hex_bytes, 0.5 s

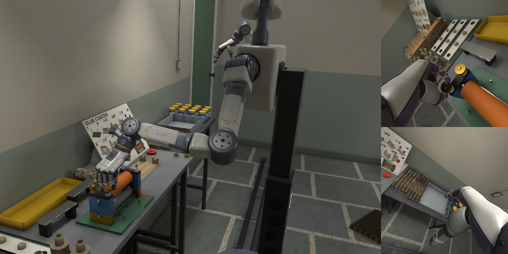R 209 186 1913, 0 100 0, -91 0 40, 96, tips 15 -12 123, 21 106 124, 4 106 125, -13 107 122, -28 104 102. L -269 540 977, 0 100 0, 66 0 75, 7, tips 3 -32 124, 26 -63 125, 6 -45 69, -10 -42 62, -22 -41 56. Base. Camera 701, 1 30 95, 100 -4 0

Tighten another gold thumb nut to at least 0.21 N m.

800800800800800800000800800800800800800800800800800800800800800800800800800800800800EDC77D8CE825863748839800800800800800800800800800800800800
